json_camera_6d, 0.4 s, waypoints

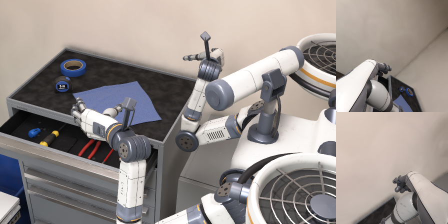R 113 -198 1583, -51 -18 84, 85 -26 45, 92, tips 15 -12 123, 19 105 124, 4 84 123, -13 90 122, -28 98 105. L -181 -20 1223, 0 -43 90, 100 8 4, 96, tips 15 12 123, 21 -106 124, 4 -106 125, -13 -107 122, -28 -104 102. Camera 2060, 5 -80 -60
{"right": {"position": [0.113, -0.198, 1.583], "rotation": [-0.138, -0.948, -0.286, 0.852, -0.261, 0.455], "gripper": 0.092, "thumb": [0.015, -0.012, 0.123], "index": [0.019, 0.105, 0.124], "middle": [0.004, 0.084, 0.123], "ring": [-0.013, 0.090, 0.122], "little": [-0.028, 0.098, 0.105]}, "left": {"position": [-0.181, -0.020, 1.223], "rotation": [0.086, -0.899, -0.429, 0.996, 0.077, 0.038], "gripper": 0.096, "thumb": [0.015, 0.012, 0.123], "index": [0.021, -0.106, 0.124], "middle": [0.004, -0.106, 0.125], "ring": [-0.013, -0.107, 0.122], "little": [-0.028, -0.104, 0.102]}}

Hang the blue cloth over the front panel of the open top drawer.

{"right": {"position": [0.113, -0.198, 1.583], "rotation": [-0.138, -0.948, -0.286, 0.852, -0.260, 0.454], "gripper": 0.072, "thumb": [0.015, -0.012, 0.123], "index": [0.016, 0.106, 0.124], "middle": [0.006, 0.044, 0.078], "ring": [-0.010, 0.039, 0.070], "little": [-0.022, 0.039, 0.062]}, "left": {"position": [-0.181, -0.020, 1.223], "rotation": [0.086, -0.899, -0.429, 0.996, 0.077, 0.038], "gripper": 0.096, "thumb": [0.015, 0.012, 0.123], "index": [0.021, -0.106, 0.124], "middle": [0.004, -0.106, 0.125], "ring": [-0.013, -0.107, 0.122], "little": [-0.028, -0.104, 0.102]}}
